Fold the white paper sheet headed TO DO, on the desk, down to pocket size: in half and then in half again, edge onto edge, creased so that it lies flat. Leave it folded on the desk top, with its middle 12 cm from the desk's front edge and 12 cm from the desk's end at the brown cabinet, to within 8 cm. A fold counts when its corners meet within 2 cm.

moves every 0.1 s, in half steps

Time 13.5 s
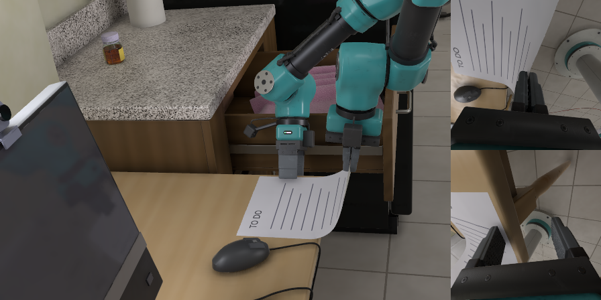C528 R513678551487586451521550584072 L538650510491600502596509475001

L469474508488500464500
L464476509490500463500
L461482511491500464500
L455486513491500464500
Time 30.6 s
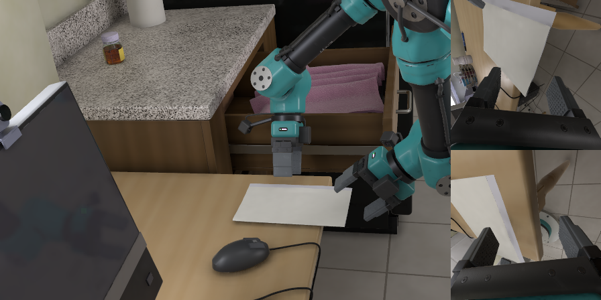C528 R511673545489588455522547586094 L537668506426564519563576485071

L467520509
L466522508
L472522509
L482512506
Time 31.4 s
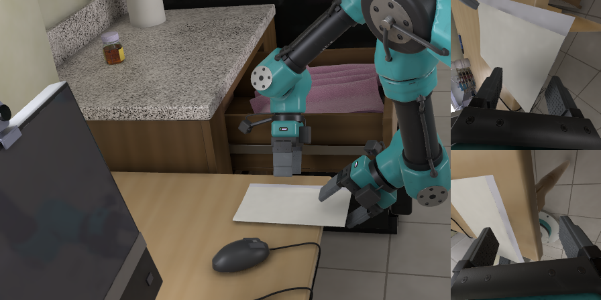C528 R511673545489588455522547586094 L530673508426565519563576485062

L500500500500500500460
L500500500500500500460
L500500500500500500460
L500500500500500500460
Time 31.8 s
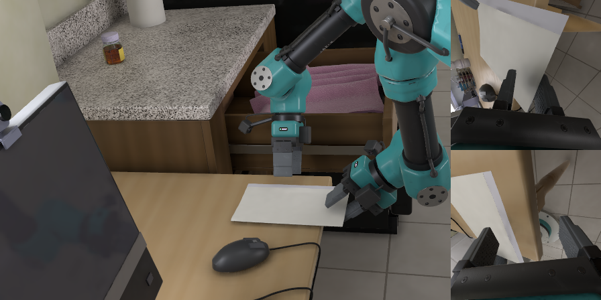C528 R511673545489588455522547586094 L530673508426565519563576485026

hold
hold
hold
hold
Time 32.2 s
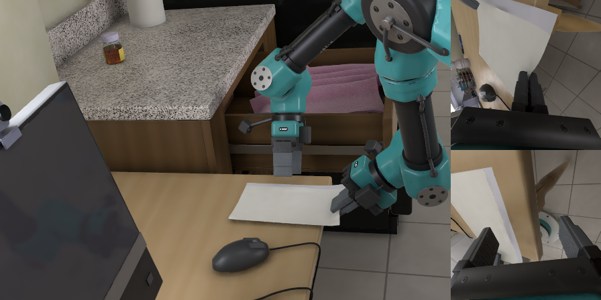C528 R511673545489588455522547586094 L530673508426565519563576485002

hold
hold
R500502500 L504498499
R500504500 L522492493498500497500
R500508500 L542486489497500492500
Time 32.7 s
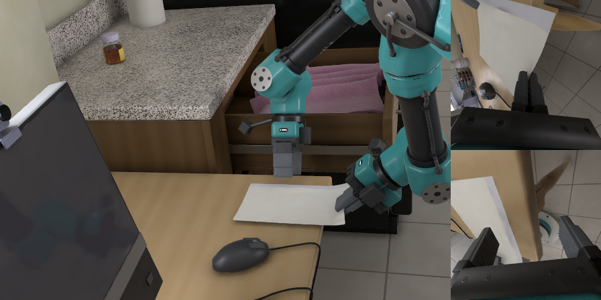C528 R511673545489588455522547586094 L533672507427566518564575484002

R500518500 L549482486497500490500
R500526500 L548482487497500490500
R500528500 L530490493497500492500
R498526501 L510498497
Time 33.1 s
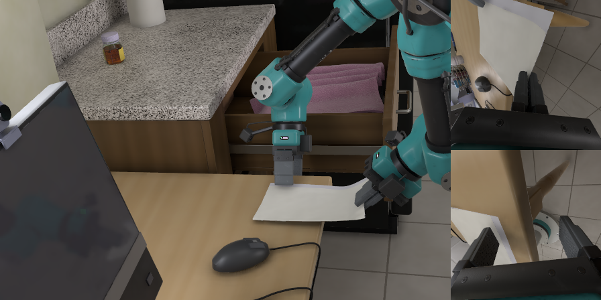C528 R511679545489588455522547586094 L541669505431571517569571483002

R500516500
R500506500
hold
hold
hold
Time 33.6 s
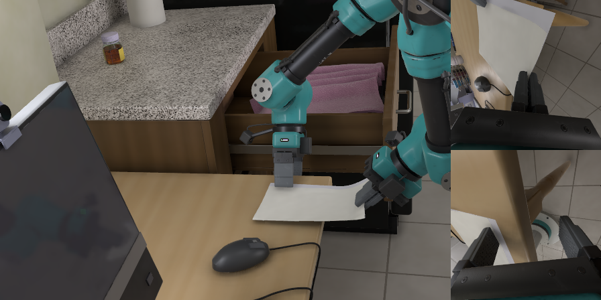C528 R511679545488588454522548585094 L541669505431571517569571482002

L493490500497500485500
L487480502493500470500
L485476503491500464500
L487478502488500464500
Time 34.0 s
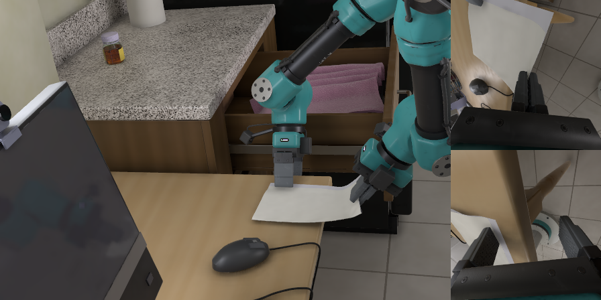C528 R511679545488588454522548585094 L539666506445582514580557480002

L485476503488500464500
L486476505491500464500
L486480505492500469500
L485482503491498474500
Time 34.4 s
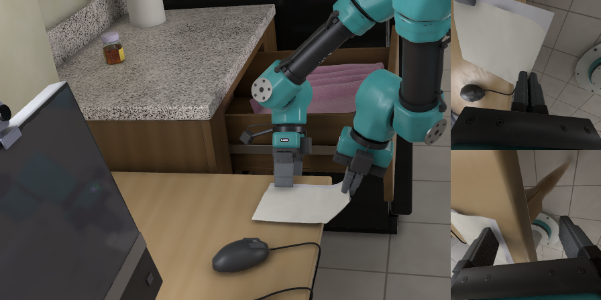C528 R511679545488588454522548585094 L536661507468594509591533476002

L484484502492498476500
L484484502492500476500
L484484505491500474500
L484484505491500472500
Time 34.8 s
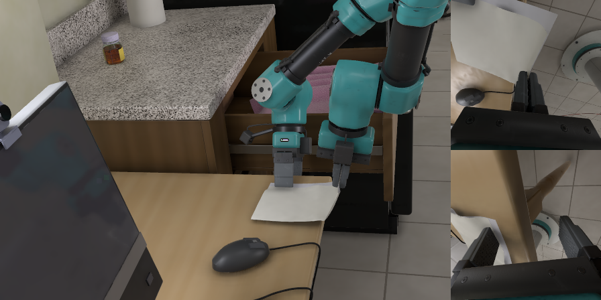C528 R511679545488588454522548585094 L532657508486599504596515476002

L481482504489500468500
L476480505489500466500
L476482508490500463500
L472486509490500463500
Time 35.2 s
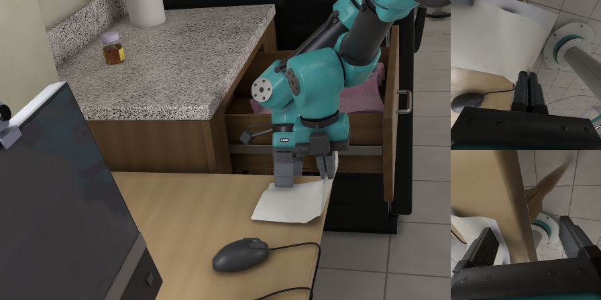C528 R511679545488588454522548585094 L527653509511599497596488475002

L466490511488500464500
L460494510488500464500
L457498512491500464500
L454504512491498467500
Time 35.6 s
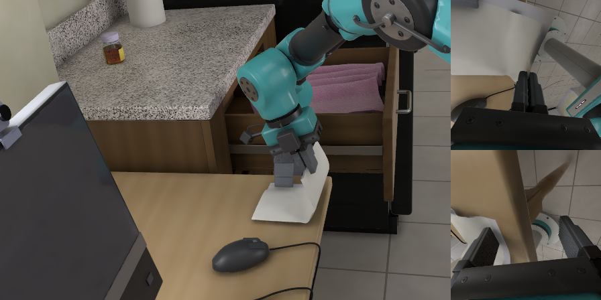C528 R511679545488588454522548585094 L519651511537592491589462477002

L449512512491500472500
L448520514493500478500
L446534515
L445546513501500502500
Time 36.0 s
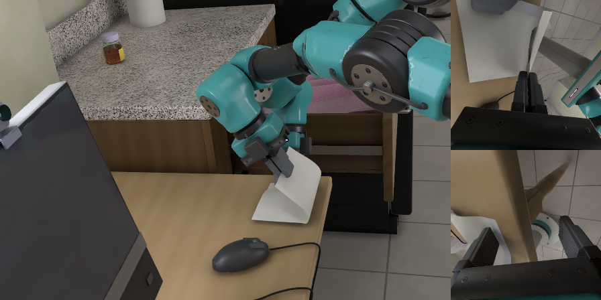C528 R511679545488588454522548585094 L508655514551585487582447479002

L454552509505500516500
L468548507506500525500
L484528505504500519500
L494510502502500509500
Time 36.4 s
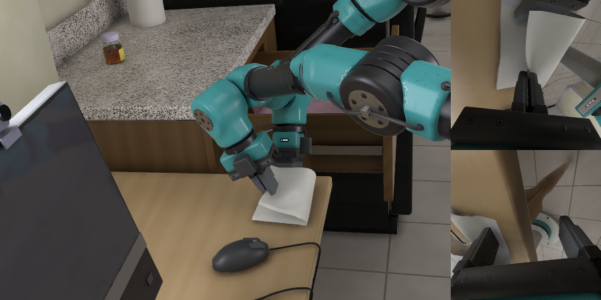C528 R511679545488588454522548585094 L501664515541591490588458477002

hold
hold
hold
R501498502 L495508506500498500522
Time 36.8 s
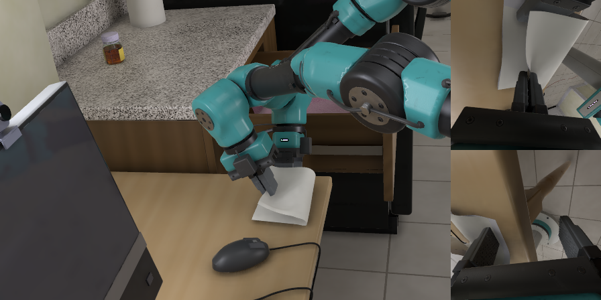C528 R511679545488588454522548585094 L500664516540591490588459477002

R502490506 L487516509500500500500
R506488518 L484518512498506501500
R511486532500500500460 L484518509500510503500
R512478533500500500460 L489520506503508508500
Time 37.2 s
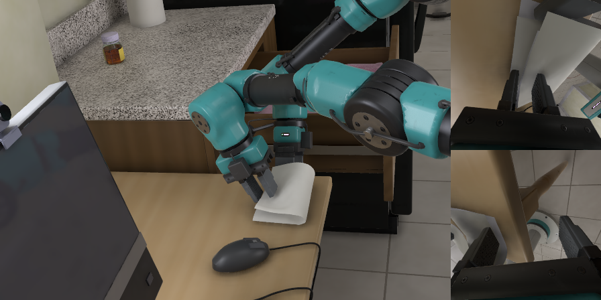C528 R512677549488588454522547585092 L497667518538592488588460474024

R509464523500502500460 L490518503506504515500
R518452494492510503460 L491518504507502520500
R528446464485520506460 L492516503506500518500
R532444449483526507460 L496510501504500512500
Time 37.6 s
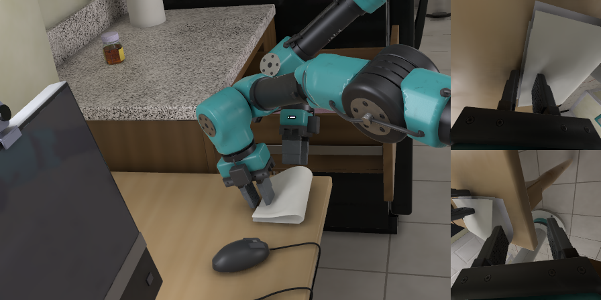C528 R516668548482585451527552581056 L495671518527596492591472471024

R531446447483526507460
R524456448483526507460
R512472446485528506462
R503486443488530507500
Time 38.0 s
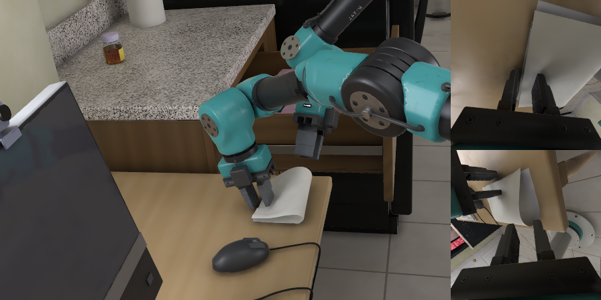C528 R521659536467578446540563567020 L495672518525597492592474470024

R498494444490530507500
R494498445490530507500
R495500446490528507500
R495498446490530507500
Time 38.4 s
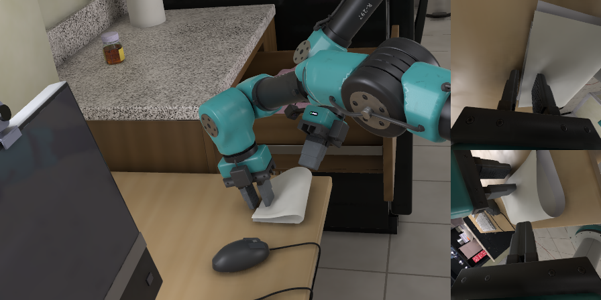C528 R520658524451572450549570552000 L495672518525597492592474470024

R496498451492528506500
R497500470495518504500
R498500491
hold
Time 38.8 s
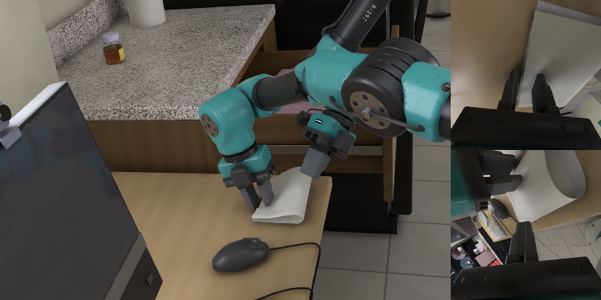C528 R520658517443569455554573542000 L495672518525597492592474470024

hold
R499522496
R500544493
R498554491
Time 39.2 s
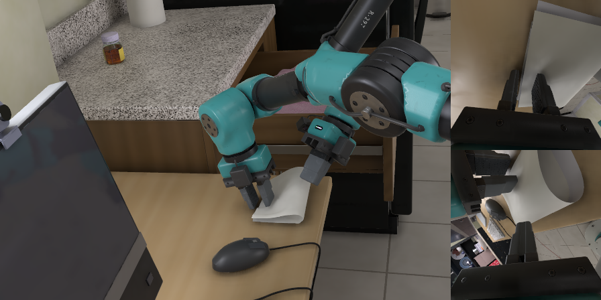C528 R519662517443569455554573542000 L495672518525597492592474470024

R498552491
R499538496
R500524500
R500518500
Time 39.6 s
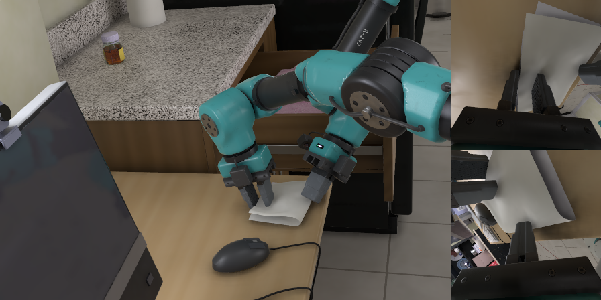C528 R519671516443568455554573542000 L495672518525597492592474470024

R500516500
R500510500
R499504498
R498488494500500500500
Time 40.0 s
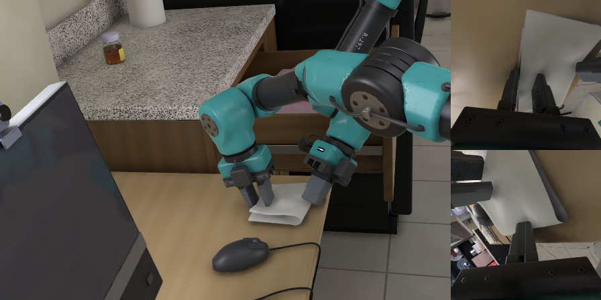C528 R519672515443568455554573542000 L495672518525597492592474470024

R495470486
R490466473
R486478461
R489506466
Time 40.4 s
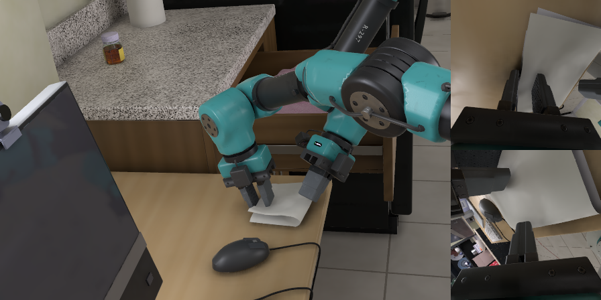C528 R517666510442568455554573542000 L495672518525597492592474470024

R496528481
R498534494
R499526498
R500516500
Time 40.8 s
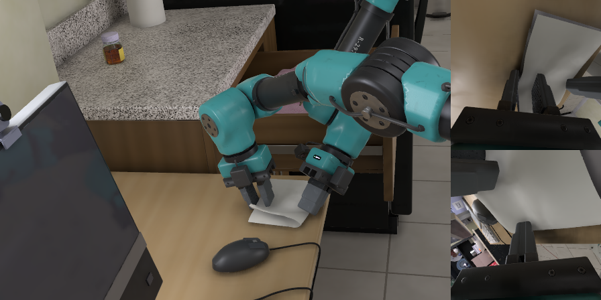C528 R517672507442568455553573542000 L495672518525597492592474470024

R500504500
R498488494
R495470486
R493466473
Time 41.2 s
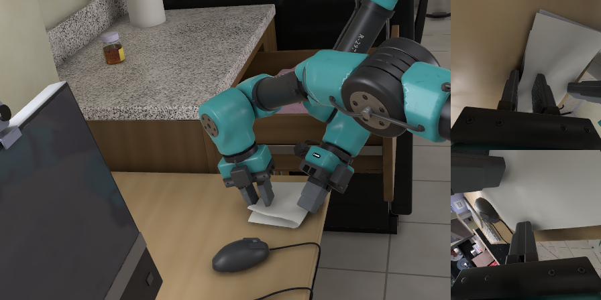C528 R516669506442568455553573542000 L495672518525597492592474470024

R488478464
R489504468
R494528482
R498534494
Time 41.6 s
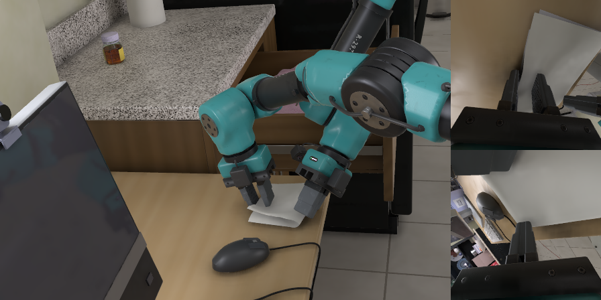C528 R514669500443568455554573542000 L495672518525597492592474470024

R500528497
R500514500
hold
hold
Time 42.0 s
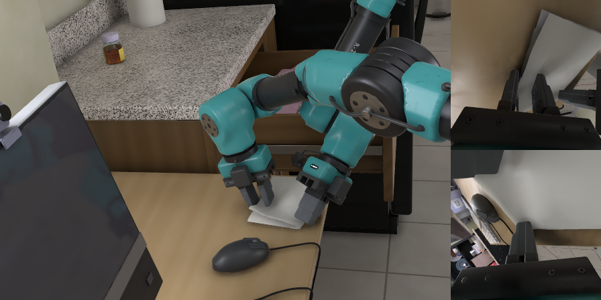C528 R514672500442568455553573542000 L495672518525597492592474470024

hold
hold
hold
R494488499
R489470496
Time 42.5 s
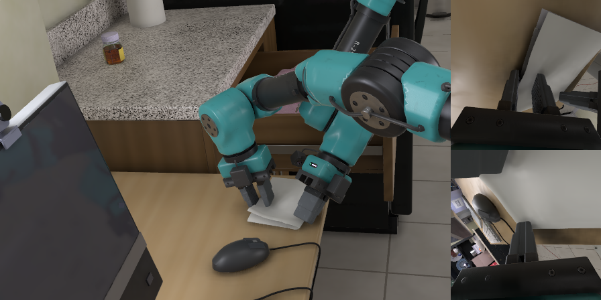C528 R513670500442568455553573542000 L495672518525597492592474470024

R488466487
R490478480
R493504483
R496528491
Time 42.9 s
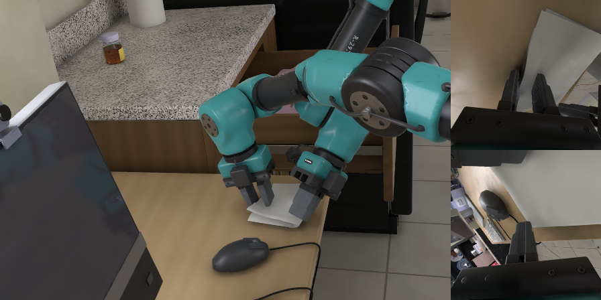C528 R511668496443568455554573542000 L495672518525597492592474470024

R499534496
R499526498
R500514500
R501504502
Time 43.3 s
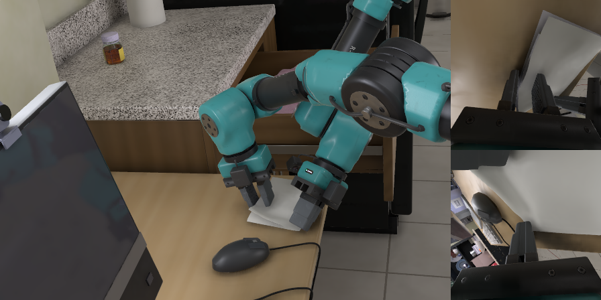C528 R511672496442568455553573542000 L495672518525597492592474470024

R504488512
R510470527
R524468552
R534476577
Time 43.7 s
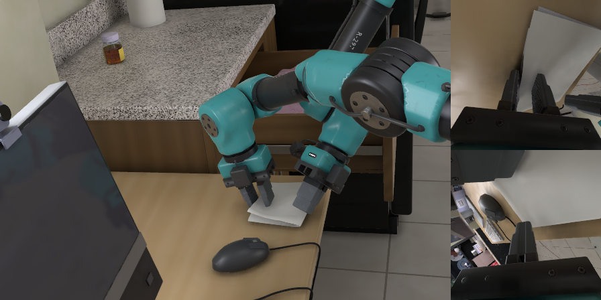C528 R515667504442568455553573542000 L495672518525597492592474470024

R536488590
R532498591
R521516566
R511532539
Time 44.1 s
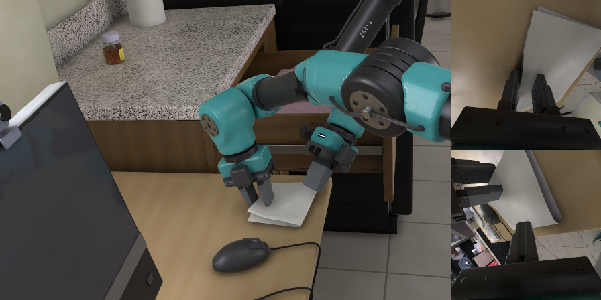C528 R521668521443568455554573542000 L495672518525597492592474470024

R503536515
R501528504
hold
R501504502
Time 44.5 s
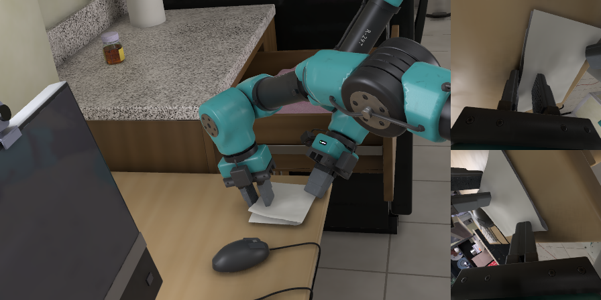C528 R521672522442568455553573542000 L495672518525597492592474470024

R502488503
R503470508
R504466519
R509478528
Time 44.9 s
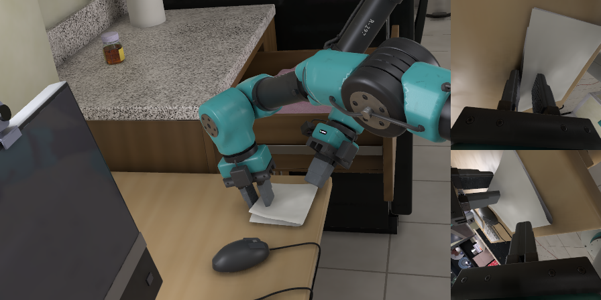C528 R522667525442568455553573542000 L495672518525597492592474470024

R508504524
R505528514
R502534506
R501528502
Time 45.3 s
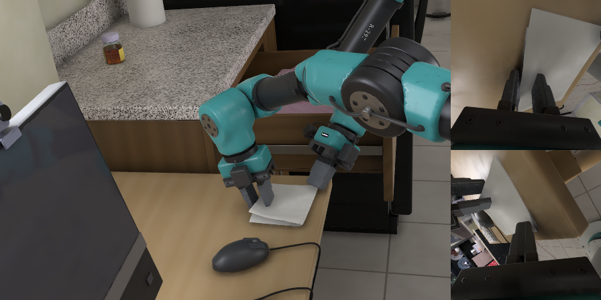C528 R523672528443568455554573542000 L495672518525597492592474470024

R500516500
hold
hold
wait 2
R500488503 L500488500
